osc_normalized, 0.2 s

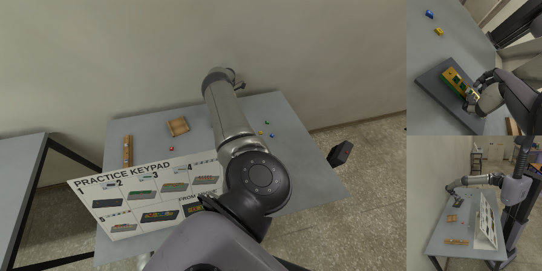R 316 -503 31, 0 0 -100, -66 75 0, 11, tips 14 23 91, 14 56 92, 5 36 63, -8 34 56. Base. Head -50 60. Camera 94 -54 678, 33 -38 -86, -76 -65 0

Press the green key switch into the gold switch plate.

[0.000, 0.000, 0.000, 0.000, 0.000, 0.000, 0.72, 0.000, 0.000, 0.000, 0.000, 0.000, 0.000, 0.000, 0.000, 0.000, 0.000, 0.000, 0.000, 0.000, 0.000, 0.000, 0.000, 0.000]
